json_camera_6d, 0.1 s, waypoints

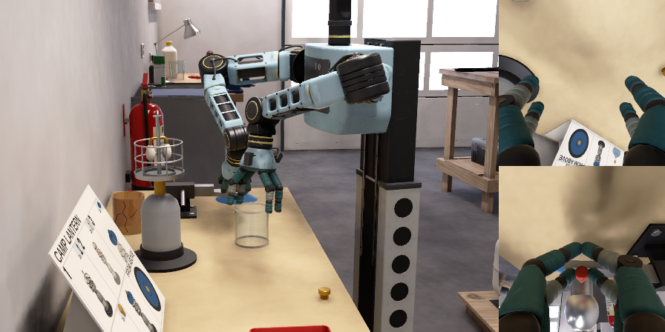R -44 80 2069, -6 72 69, -99 3 -11, 0, tips 18 -7 130, 19 6 130, -19 14 131, -19 -15 131. L 11 89 1643, -10 99 9, 79 13 -60, 99, tips 19 58 131, 19 -57 131, -19 -57 132, -19 57 131. Base. Camera 614, 0 -98 -22
{"right": {"position": [-0.044, 0.080, 2.069], "rotation": [0.097, 0.693, -0.715, -0.994, 0.027, -0.108], "gripper": 0.000, "thumb": [0.018, -0.007, 0.130], "index": [0.019, 0.006, 0.130], "middle": [-0.019, 0.014, 0.131], "ring": [-0.019, -0.015, 0.131]}, "left": {"position": [0.011, 0.089, 1.643], "rotation": [0.606, -0.006, 0.796, 0.789, 0.133, -0.600], "gripper": 0.099, "thumb": [0.019, 0.058, 0.131], "index": [0.019, -0.057, 0.131], "middle": [-0.019, -0.057, 0.132], "ring": [-0.019, 0.057, 0.131]}, "base": [0.000, 0.000, 0.000]}

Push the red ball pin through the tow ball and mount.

{"right": {"position": [-0.045, 0.078, 2.078], "rotation": [0.100, 0.691, -0.716, -0.994, 0.033, -0.106], "gripper": 0.000, "thumb": [0.018, -0.004, 0.130], "index": [0.019, 0.003, 0.129], "middle": [-0.019, 0.008, 0.129], "ring": [-0.019, -0.009, 0.129]}, "left": {"position": [0.012, 0.089, 1.643], "rotation": [0.606, -0.006, 0.796, 0.789, 0.133, -0.599], "gripper": 0.099, "thumb": [0.019, 0.057, 0.131], "index": [0.019, -0.057, 0.131], "middle": [-0.019, -0.057, 0.132], "ring": [-0.019, 0.058, 0.131]}, "base": [0.000, 0.000, 0.000]}
